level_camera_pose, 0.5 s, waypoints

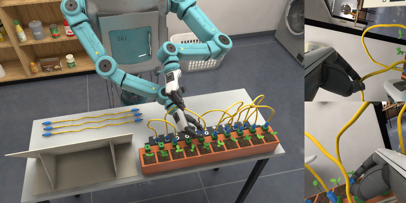R 194 862 642, 88 42 -23, -25 -2 -97, 1, tips 15 36 124, 16 60 125, 7 45 63. L 106 730 665, 49 76 -42, 28 32 91, 0, tips 16 -38 125, 17 -52 126, 6 -45 63. Base. Camera 987, -1 72 69, 100 1 0
R549715410588542477475498403001t500500500i500500500m500500500 L526683416549576458528532591000t500500500i500500500m500500500 B500500500

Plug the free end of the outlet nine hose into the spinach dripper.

R548717410589539478475501403000t505535482i507466480 Lt505460477i509540474m500501500
